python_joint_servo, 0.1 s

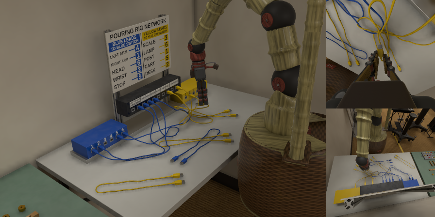R joints 33 20 29 96 -2 44 -54, 456 -281 118, -14 6 -99, 37 -92 -11, 14. Torso joints 252. Base. Camera -66 1212 864, 40 -80 -44, -90 -42 -6
arm.servo_j([0.572, 0.355, 0.501, 1.670, -0.036, 0.760, -0.934])
arm.gripper.move(0.014)
torso.move(0.252)
base.move(0.000, 0.000, 0.000)

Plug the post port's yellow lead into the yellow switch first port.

arm.servo_j([0.624, 0.406, 0.486, 1.614, 0.002, 0.785, -0.873])
arm.gripper.move(0.008)
